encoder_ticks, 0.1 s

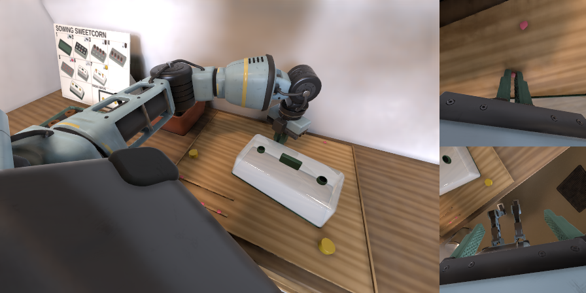R joints 137 32 -59 120 -57 115 -81, 339 -137 271, 0 0 -100, 0 -100 0, 110. L joints 117 32 -85 82 -95 92 -138, 594 184 20, 0 0 -100, -15 -99 0, 8. Torso joints 332. Base. Head 46 48. Camera 194 57 411, 47 48 -74, 72 -70 0
3606,2416,1379,3418,1404,3357,1130,110,3379,2408,1086,2984,969,3095,476,8,332,0,0,2048,2568,2590

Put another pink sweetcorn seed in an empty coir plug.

3606,2416,1379,3418,1404,3357,1130,110,3383,2408,1088,2984,972,3099,476,8,332,0,0,2048,2568,2590
